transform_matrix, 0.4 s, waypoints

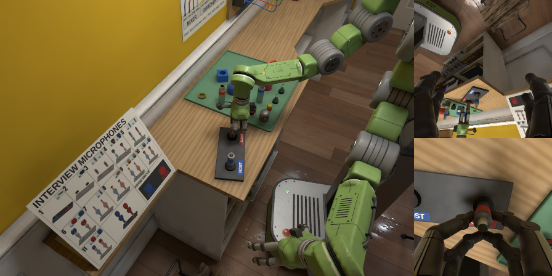R 468 16 69, 0 1 -100, 23 -97 0, 18, tips 18 -16 146, 18 17 146, -18 4 145, -18 -5 145. L 303 503 181, 26 -43 -87, 85 52 0, 126, tips 18 74 147, 18 -74 147, -18 -74 147, -18 74 147. Base. Camera 435 830 946, 12 -64 -76, -98 -20 0
right matrix: 0.974 0.227 0.000 0.468 0.227 -0.974 0.005 0.016 0.002 -0.005 -1.000 0.069; gripper: 0.018; thumb: 0.018 -0.016 0.146; index: 0.018 0.017 0.146; middle: -0.018 0.004 0.145; ring: -0.018 -0.005 0.145
left matrix: -0.453 0.851 0.265 0.303 0.737 0.525 -0.426 0.503 -0.502 0.003 -0.865 0.181; gripper: 0.126; thumb: 0.018 0.074 0.147; index: 0.018 -0.074 0.147; middle: -0.018 -0.074 0.147; ring: -0.018 0.074 0.147
base: 0.000 0.000 0.000

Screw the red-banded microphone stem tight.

right matrix: 0.996 -0.093 0.003 0.468 -0.093 -0.996 -0.001 0.021 0.003 0.000 -1.000 0.067; gripper: 0.003; thumb: 0.019 0.009 0.134; index: 0.018 -0.018 0.126; middle: -0.018 -0.027 0.123; ring: -0.018 0.026 0.124
left matrix: -0.453 0.851 0.264 0.304 0.738 0.524 -0.425 0.503 -0.500 0.002 -0.866 0.181
